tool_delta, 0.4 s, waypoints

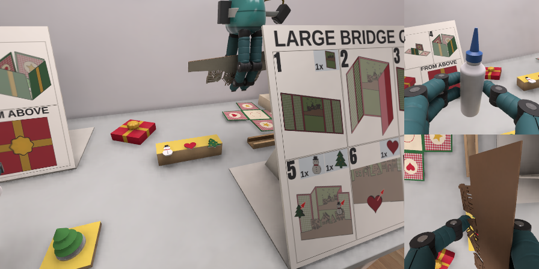R 72 95 355, 0 100 0, 27 0 -96, 0, tips 0 -9 144, 12 9 146, -12 9 146. L -231 115 114, -14 8 99, 97 21 12, 25, tips 0 22 145, 12 -20 147, -12 -21 146. Base. Head -38 32. Camera 262, 0 53 85, 100 0 0

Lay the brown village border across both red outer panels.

R446503489500500500499t500502500i500498500m500498500 L500500500500500500485t500494498i500505499m500503499 B500500500
